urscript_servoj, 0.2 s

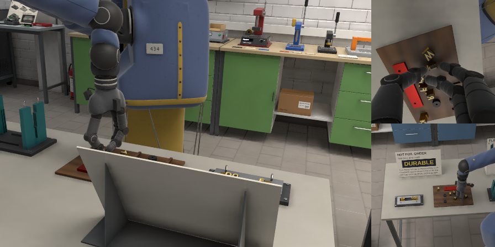R joints 125 47 -126 125 -69 13 37, 622 -271 923, 0 1 -100, -60 80 1, 12, tips 0 -26 177, 15 24 178, -15 -7 164. Torso joints 605. Base. Camera 1599 -323 1358, -90 26 -35, 26 97 4
servoj([2.1771, 0.8143, -2.2077, 2.1885, -1.1977, 0.2300, 0.6450])
rq_move(235)
set_thumb([0.000, -0.026, 0.177])
set_index([0.015, 0.024, 0.178])
set_middle([-0.015, -0.007, 0.164])
set_torso([0.605])
set_base([0.000, 0.000, 0.0000])

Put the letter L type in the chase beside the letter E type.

servoj([2.1651, 0.8164, -2.2096, 2.1899, -1.1920, 0.2146, 0.6450])
set_middle([-0.015, -0.008, 0.164])
set_base([0.000, 0.000, -0.0003])
